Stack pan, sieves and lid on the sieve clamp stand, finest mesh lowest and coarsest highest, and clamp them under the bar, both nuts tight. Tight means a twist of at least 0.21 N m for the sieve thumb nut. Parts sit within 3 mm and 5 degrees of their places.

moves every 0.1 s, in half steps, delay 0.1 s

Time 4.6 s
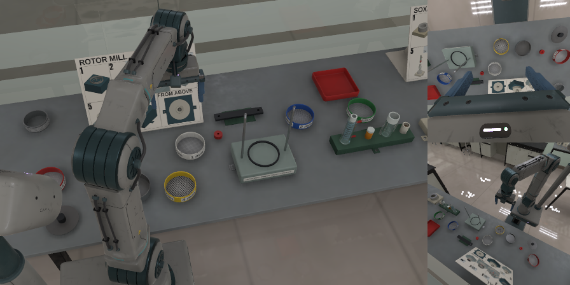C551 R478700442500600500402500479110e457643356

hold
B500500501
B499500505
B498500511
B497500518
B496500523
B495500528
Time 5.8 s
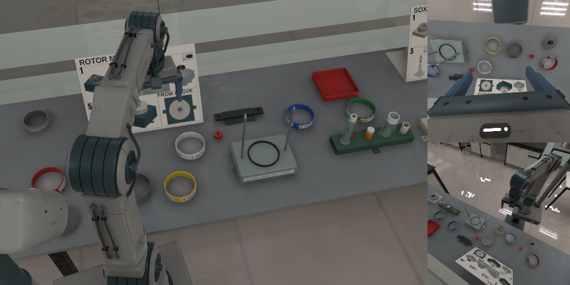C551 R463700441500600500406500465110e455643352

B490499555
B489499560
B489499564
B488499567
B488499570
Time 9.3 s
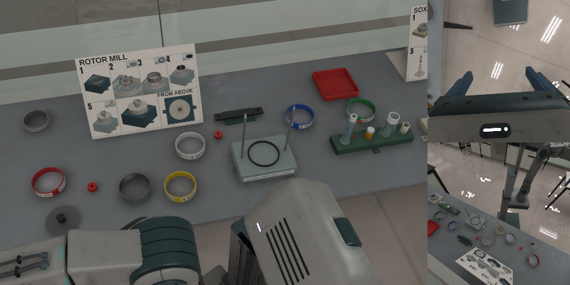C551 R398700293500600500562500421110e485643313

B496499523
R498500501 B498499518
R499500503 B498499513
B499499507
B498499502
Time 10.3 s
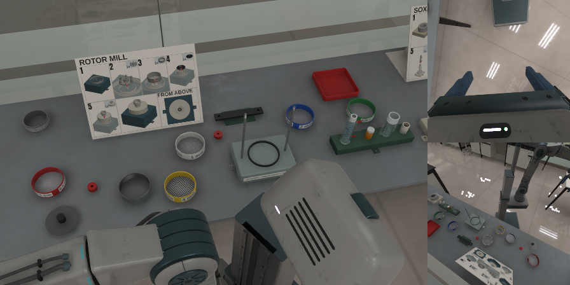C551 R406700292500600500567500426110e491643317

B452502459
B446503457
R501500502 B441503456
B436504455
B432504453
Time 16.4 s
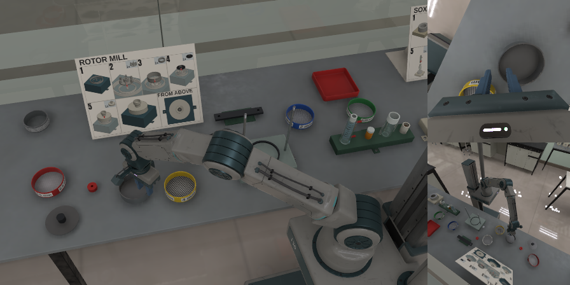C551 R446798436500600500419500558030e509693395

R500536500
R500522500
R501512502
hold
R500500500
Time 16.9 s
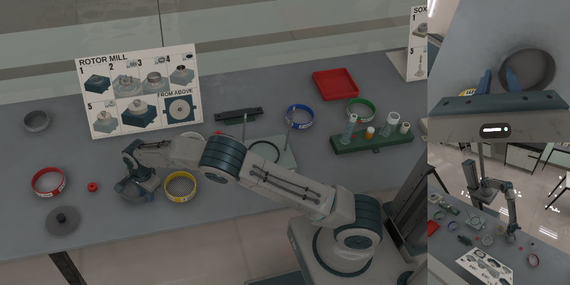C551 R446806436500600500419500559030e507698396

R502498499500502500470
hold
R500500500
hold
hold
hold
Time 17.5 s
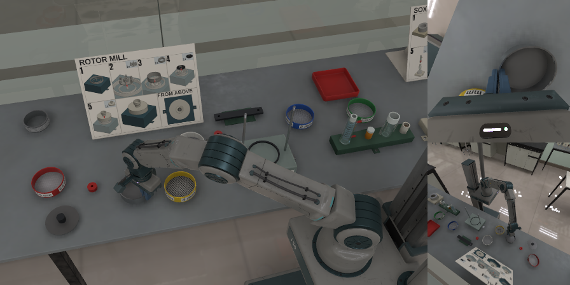C551 R446806436500600500419500559003e507698396

R502476499
R508450499501506497500
R534430502502522499500
R565426500500540500500
R597436501500556500500
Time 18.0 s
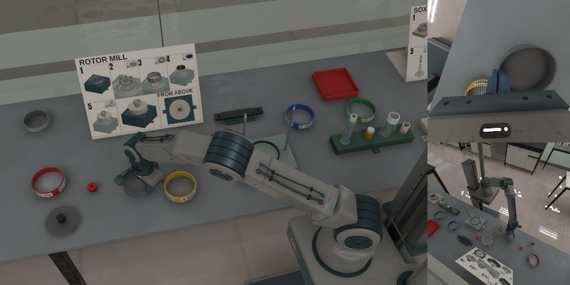C551 R453794436500600500430500571003e513686392

R618452500500566500500
R626470500500570500500
R630480500499570498500
R633486502499568498500
R631490502499566498500
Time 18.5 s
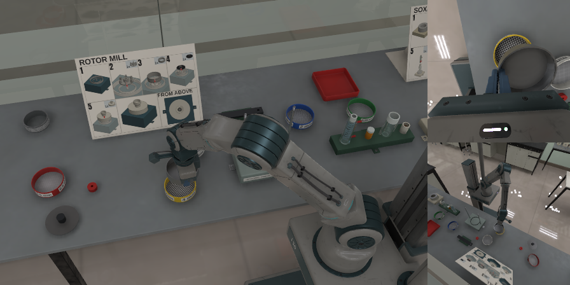C551 R487785436500600500486500599003e528667385

R632494504500564500500
R630494507502562499500
R621494512501554497500
R606496517499542498500
R592498525499526498500e535482525
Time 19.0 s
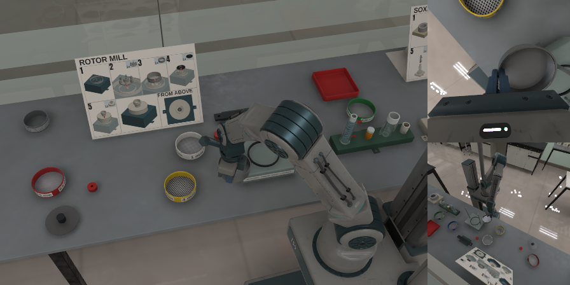C551 R517783439500600500534500594003e539659385

R582496533
R573498540502492499500
R567500546502476499500
R555500548502464499500
R545502542500458500500
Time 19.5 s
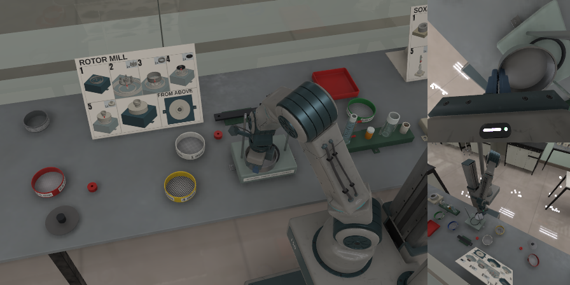C551 R538783449500600500531500595003e548655394

R537504538500454500500
R532506536502454499500
R529508533502454499500
R526508529502456499500
R524506528502458499500
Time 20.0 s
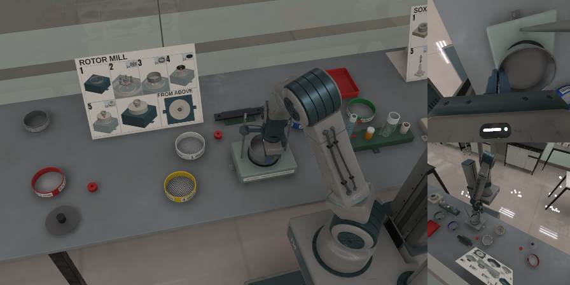C551 R547785459500600500484500599003e553656406

R521506527502462499500
R517506520500468500500
R513504515500476500500
R507502508500488500500
hold
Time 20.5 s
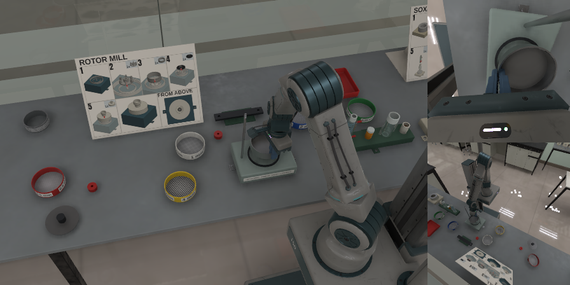C551 R551787464501600500459500591003e555657412

R500498500
hold
hold
hold
R499502498
R496504495
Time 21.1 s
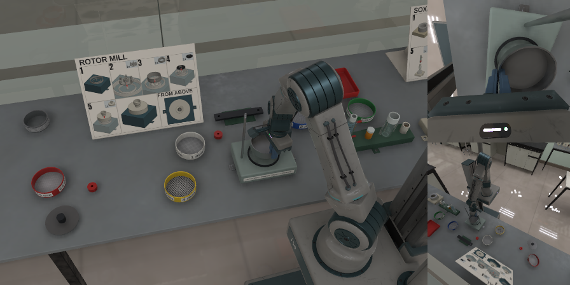C551 R551787464501600500460500591003e555657412

R496506493
R496508493
R496508495
R499508496
R499510496
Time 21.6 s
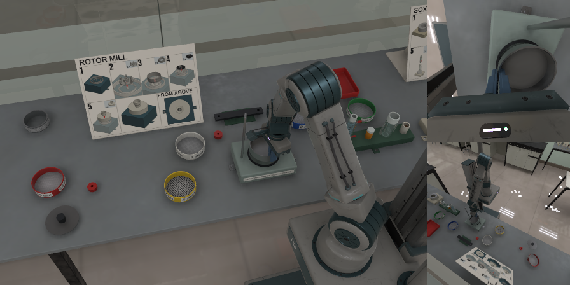C551 R550789463501600500459500591003e554658412

R499510498
R500510500
R500510500
R500510500
R500510500
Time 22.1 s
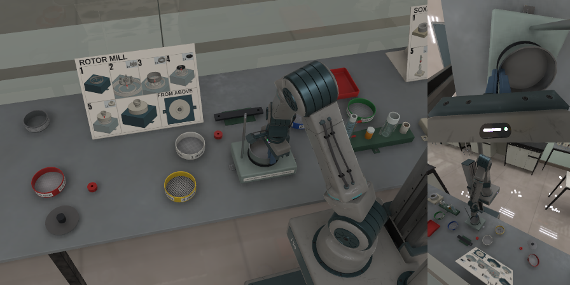C551 R550792463501600500460500591003e553659414

R500508500
hold
R499502498500498500521
hold
R500502500
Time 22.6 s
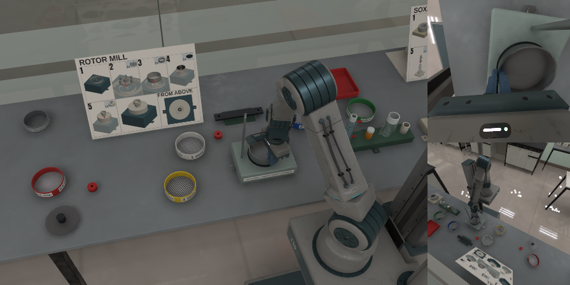C551 R550794462500600500459500591020e553660415

hold
hold
hold
R500478500
R500456500500502500500
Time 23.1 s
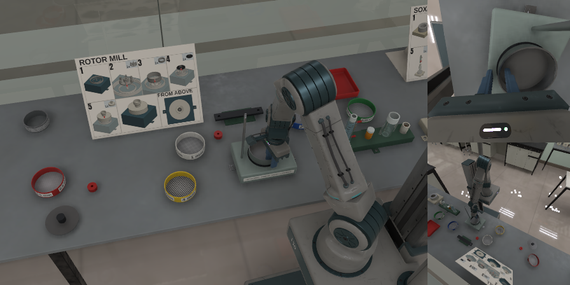C551 R550793462500600500459500591024e552660415

R503442497500504500500
R507436496500508500500
R511424496500514500500
R517416495500520500505
R525414494500526500500
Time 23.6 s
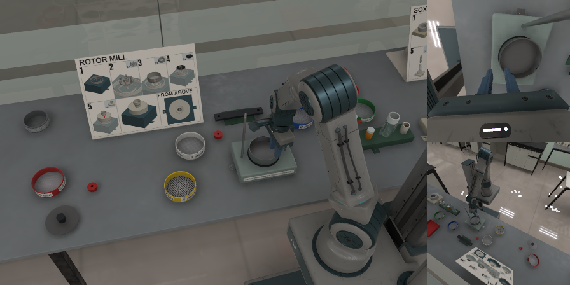C551 R552775462500600500466500594024e559653404

R530420497499528498500
R536436501499528498500
R541452504498526501500
R545468509498526501500
R551480515499528498500
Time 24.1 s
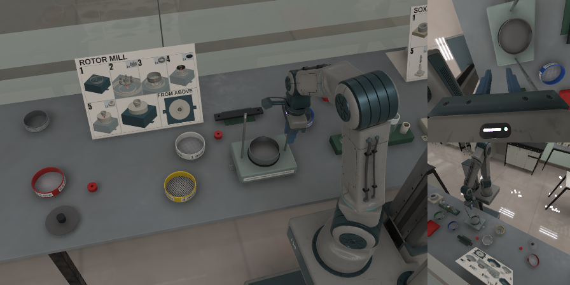C551 R561758462499600500491500600029e574646393

R552492525499528498500
R553500535500530500504
R560512556500534500500e466516551
R568522575500536500497
R568532589500536500500
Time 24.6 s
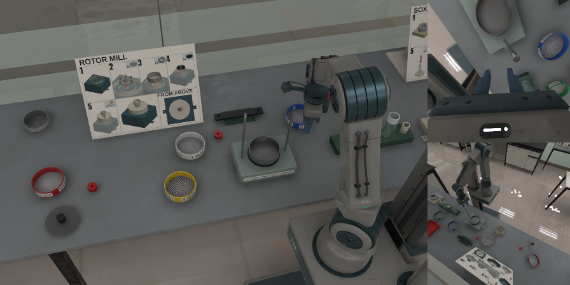C551 R577757472500600500521500598033e573647398

R564536597500536500500
R563538600502534499500
R565540599502532499500
R566542596502532499500
R570544593502532499500
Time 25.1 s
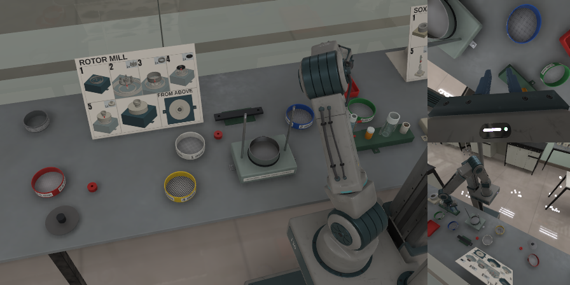C551 R595768499500600499551501586030e563662427

R573546586502528499500
R581546577502526499500
R590548564502524499500
R594550552502522499500
R594546539502518499500
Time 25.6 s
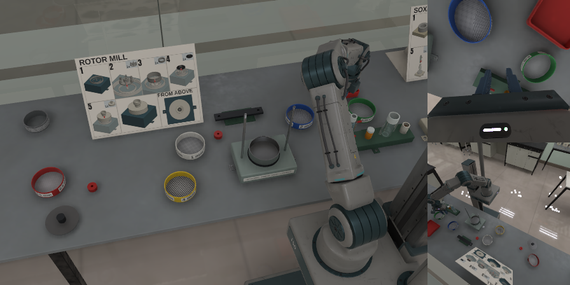C551 R619782521500600499572500569030e574685455

R586540527502514499500
R564530517502510499500
R541520510502506499500
R518508505
hold
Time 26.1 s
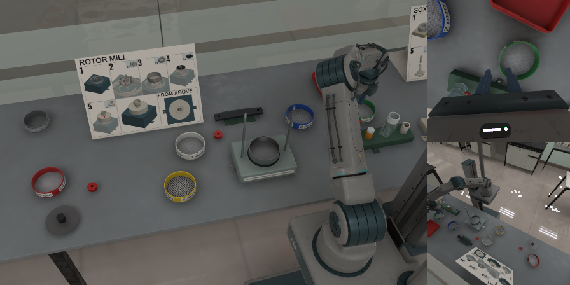C551 R634790525500600500578500563030e584694462

R500500500500500500500
hold
R500502500
R499512498
R497526499
R500542500
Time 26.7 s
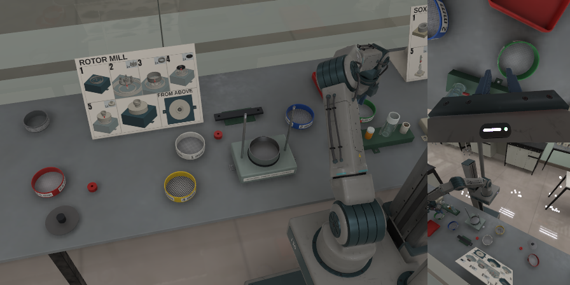C551 R634791525500600500578500563030e584695463

R500548500
R498548501501500502500
R497546499
R500536500
R500524500
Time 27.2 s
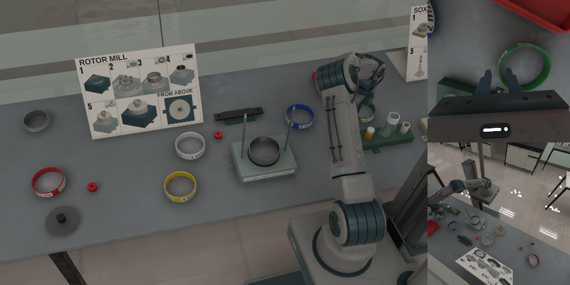C551 R634804525499600500578501563030e586702466

R500510500
hold
hold
R500500500500500500470
hold
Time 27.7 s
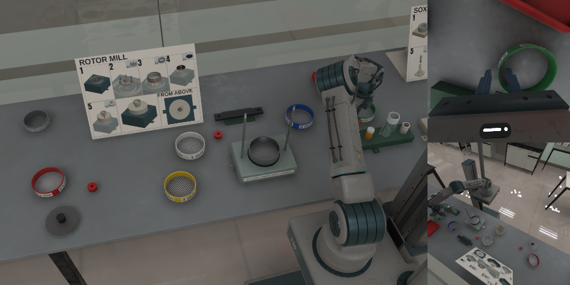C551 R634806525499600500578501563030e586703466

hold
hold
hold
hold
R500482500
R498460501499498498500
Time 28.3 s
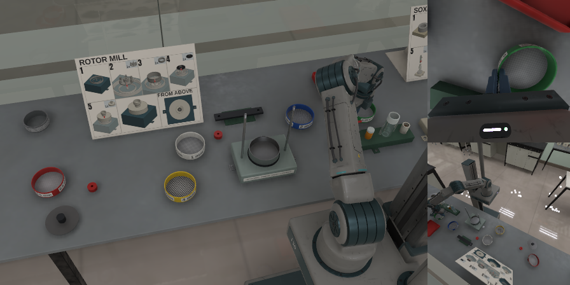C551 R634806525500600500578500563003e586703466

R497430503499490498500
R492410502500482500500
R490406501500474500500
R489418497500470500500
R492440496500474500500
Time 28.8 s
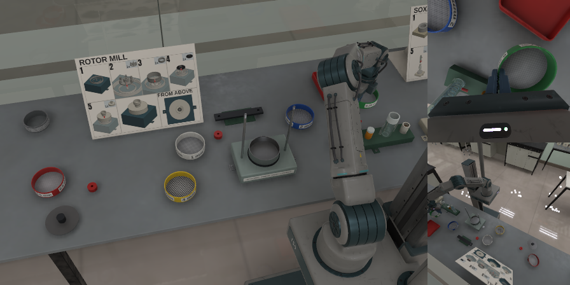C551 R632783525500600500565500576003e584690460

R498462494500482500500
R499482496
R497494499500498500500
R500500500
hold
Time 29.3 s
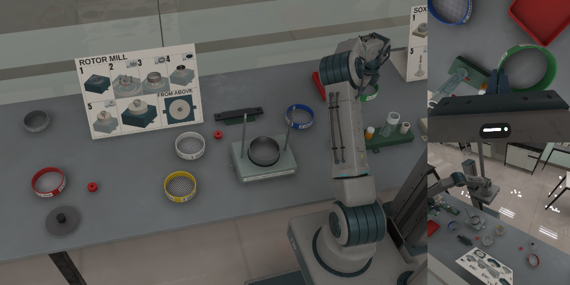C551 R631778525500600500558500581003e584687458

hold
B506500500
B516500499
B527500498
B538500497
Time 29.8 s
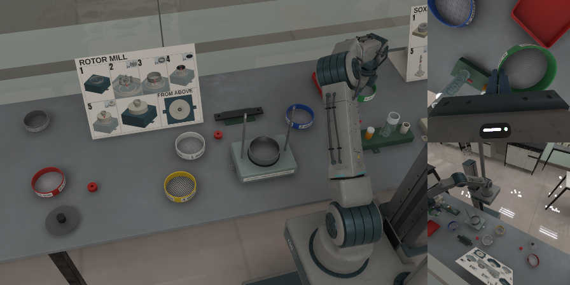C551 R626778523500600500559500581003e578687456

B547500497
B555500496
B561500495
B565500495
B566499495
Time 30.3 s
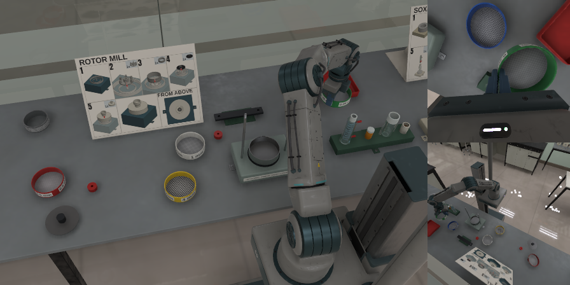C551 R602778516500600500560500580003e557687451

B566499495
B565500496
B561500498
B555500497
B547500497
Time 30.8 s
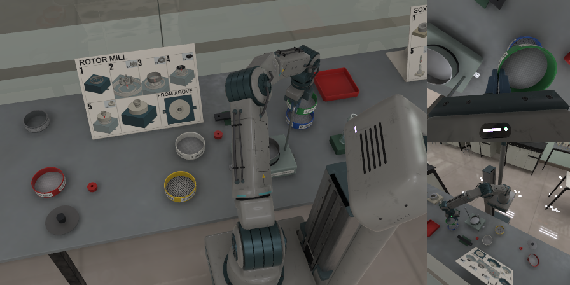C551 R568778507500600500561500579003e518687442

B537500498
B527500498
B516500499
hold
hold
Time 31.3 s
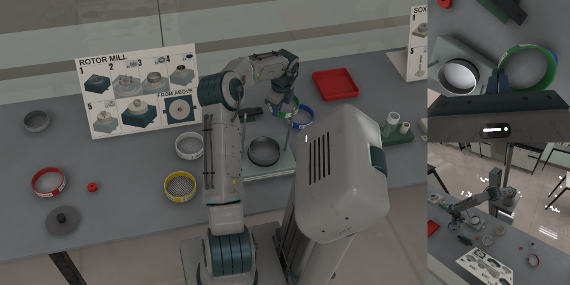C551 R556778504500600500561500579003e506687439

R493494483500486500500 B500500500
R480484462500470500500
R466474439500454500500
R464470427500444500500
R466470427500444500500
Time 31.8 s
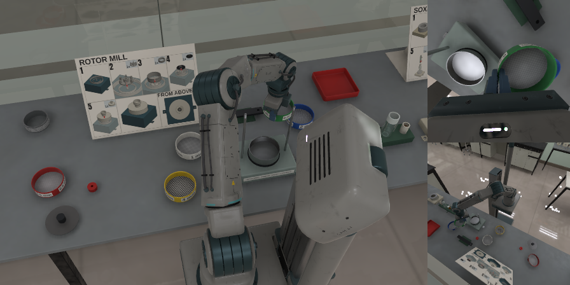C551 R551774492500600500534500594003e503675430

R469472430500448500500
R479474433498450501500
R488476435498452501500
R495482439500456500500
R501490445500460500500
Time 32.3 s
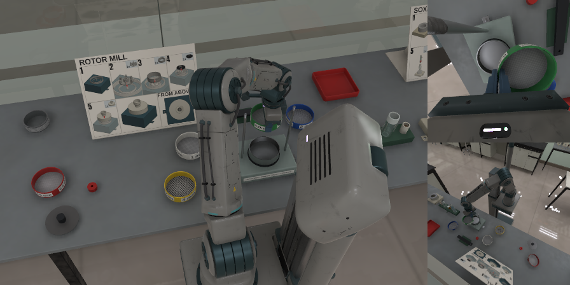C551 R546767474500600500488500599003e503661413

R508504453500466500500
R517520461500472500500
R521538468500476500500
R522552476500480500500
R520550485500488500500
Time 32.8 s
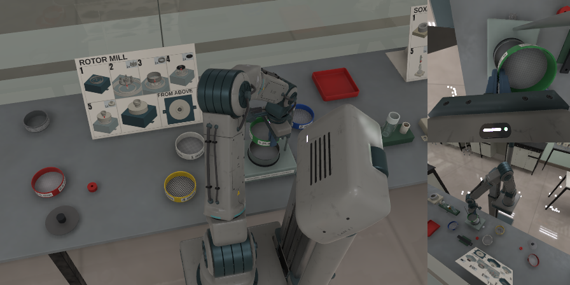C551 R550775464500600500462500593003e508659411

R517540493500494500500
R511522496
R504506499500498500500
hold
hold
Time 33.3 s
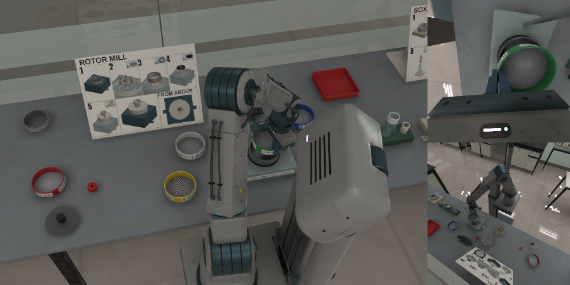C551 R553780463500600500459500591003e510661414

R498500501
R496502499
R493506498
R491506497
R491508497
R493508498
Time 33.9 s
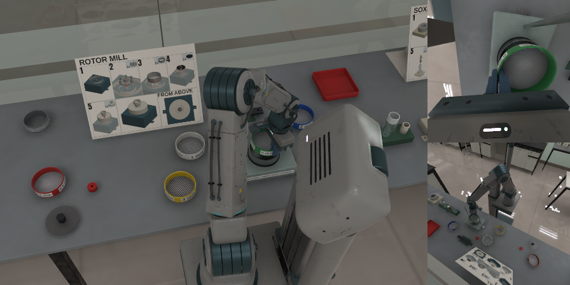C551 R551781463500600500459500591003e510661415

R496508499
R498510501
R500510500
R500510500
R500510500
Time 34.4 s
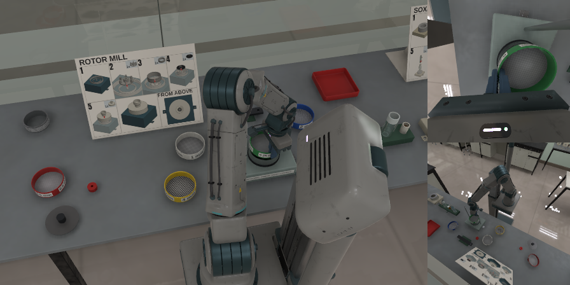C551 R550784463500600500459500591003e510662416

R500512500
R500510500
hold
R500502500500500500521
hold
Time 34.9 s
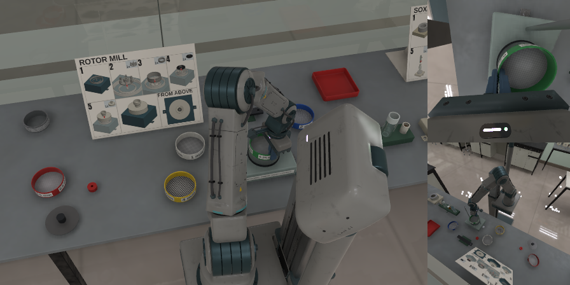C551 R550786463500600500459500591003e510663417

hold
hold
hold
hold
R499480498
R499460498502500499500
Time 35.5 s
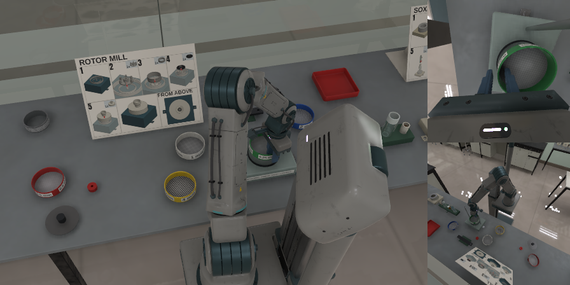C551 R550786463500600500459500591024e510663417

R496456493
R490466488500498500500
R481480479500494500500
R473490469500492500500
R462498460500492500500
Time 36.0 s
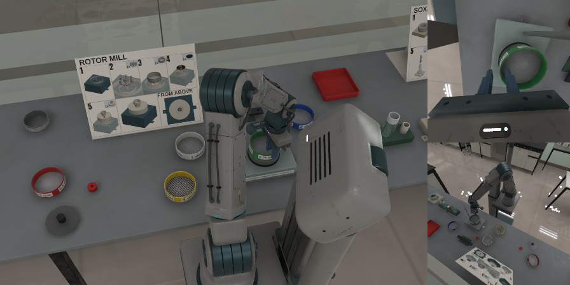C551 R548778460500600501457499591024e508658410

R453502456498490501505
R443504459498488501500
R435504466500490500500
R424506478500490500500
R411506491500490500500
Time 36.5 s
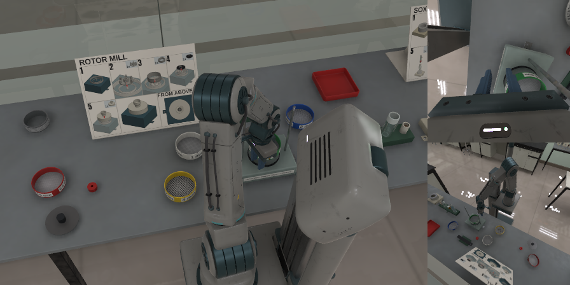C551 R535778450500600501449500586029e504653400

R397508499500490500500
R383508502498490501504
R375508504498490501500
R373508505500490500497
R374510500501490502500
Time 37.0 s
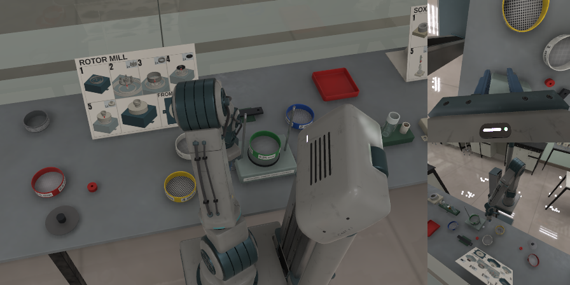C551 R502780449501600500441500581033e491653394

R375510498501490502500e458508492
R375508498500492500500e454512494
R373508496500492500500
R372508495501492502500
R374508494501492502500
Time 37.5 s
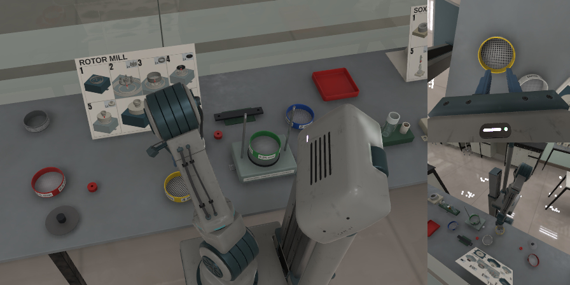C551 R472783448501600500435500576030e480655393

R377508495500492500500
R375508496500492500500
R374508494501490502500
R374508494501490502500
R374508494500492500500
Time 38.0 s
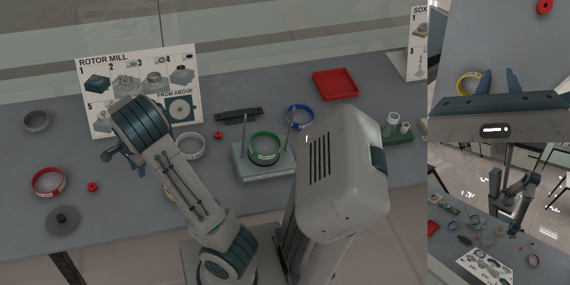C551 R437785446500600500429500570030e463662390

R374510494500492500500
R375508496501492502500
R375508496501492502500
R375508496501492502500
R377508495500492500500
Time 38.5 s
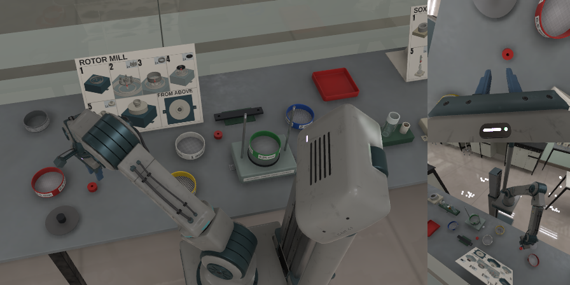C551 R403787444500600500424500565030e447675389

R385506495500492500500
R398506497501494502500
R424506497501494502500
R453504498
R479502498
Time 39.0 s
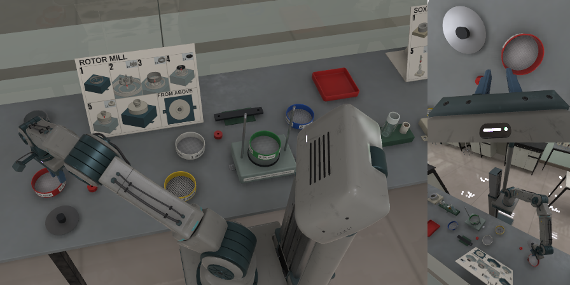C551 R373789442501600500419500559030e433693390

hold
hold
R501500502
R501502502
R500512500
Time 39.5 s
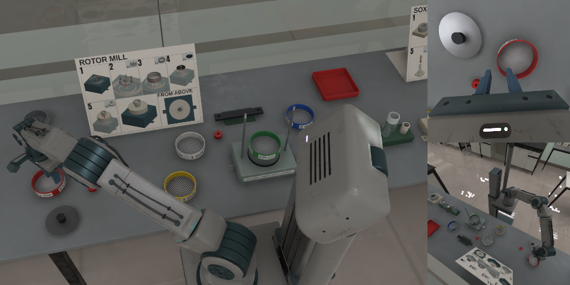C551 R372790442500600501419500559030e433694390

R501528497
R501542496498500501500
R501548496
R501550497
R499546498
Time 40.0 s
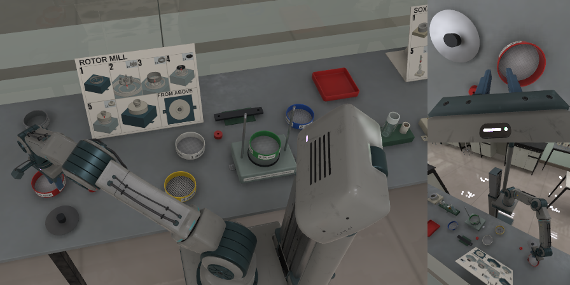C551 R372801442500600500419500559030e431699392

R500536500
R500524500
R500510500
hold
R500500500
